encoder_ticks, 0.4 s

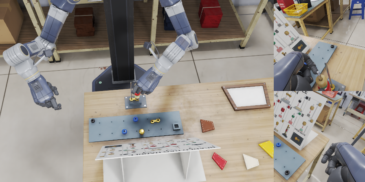R joints 47 48 -31 90 58 -97 -2, 528 -270 203, -9 33 -94, 97 26 0, 28, tips 16 17 107, 16 76 108, 6 44 74, -10 40 66, -22 39 59. L joints 39 36 -54 102 59 -85 2, 446 54 135, -25 -30 -92, -77 64 0, 20, tips 17 -23 107, 17 -71 108, 6 -44 73, -10 -41 62, -22 -39 57. Torso joints 562. Base. Camera 1102 -10 1101, -55 5 -83, 9 100 0
2579,2597,1699,3068,2704,949,2026,28,16,17,107,16,76,108,6,44,74,-10,40,66,-22,39,59,2486,2461,1438,3208,2724,1075,2069,20,17,-23,107,17,-71,108,6,-44,73,-10,-41,62,-22,-39,57,562,0,0,2048

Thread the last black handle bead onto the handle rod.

2579,2598,1699,3068,2705,949,2027,28,16,17,107,16,77,107,6,44,74,-10,40,66,-22,39,59,2492,2480,1433,3197,2741,1080,2068,20,17,-23,107,17,-71,108,6,-43,74,-10,-41,66,-21,-39,59,561,0,0,2048
